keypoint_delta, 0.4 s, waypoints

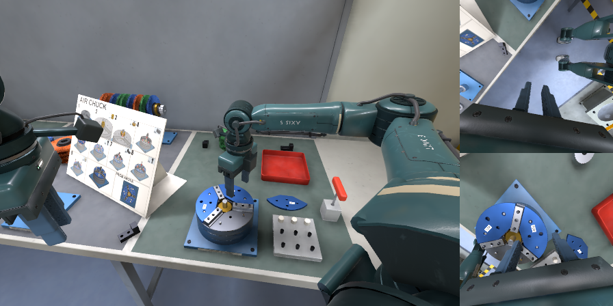R 23 408 435, 0 100 1, 61 -1 80, 62. L -248 259 188, 0 100 0, 37 0 -93, 22. Base. Head -37 34. Camera 518, 0 57 82, 100 0 0

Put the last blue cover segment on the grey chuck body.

R639515524521500487471500513 L500500500
